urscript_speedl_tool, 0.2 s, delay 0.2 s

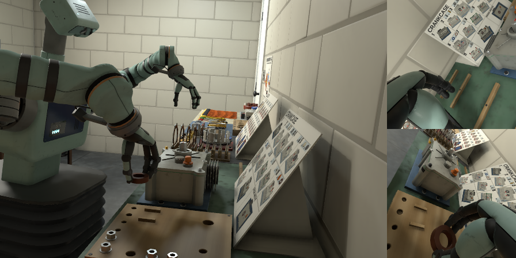R -98 228 683, 0 100 0, 61 0 79, 35, tips 13 15 105, 20 62 105, 6 62 105. L -22 148 1288, 0 100 0, -89 1 46, 66, tips 13 0 105, 20 -79 106, 5 -78 105. Camera 1241, 1 18 98, 100 -6 0

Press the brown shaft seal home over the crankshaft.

speedl(in_tool([0.107, 0.205, -0.037, 0.02, 0.01, 0.46]), a=5) # right
rq_move(189) # right
set_thumb([0.000, 0.000, 0.000]) # right
set_index([0.000, 0.000, 0.000]) # right
set_middle([0.000, 0.000, 0.000]) # right
speedl(in_tool([-0.002, -0.001, 0.001, 0.00, 0.00, 0.00]), a=5) # left
rq_move(45) # left
set_thumb([0.000, 0.000, 0.000]) # left
set_index([0.000, 0.000, 0.000]) # left
set_middle([0.000, 0.000, 0.000]) # left
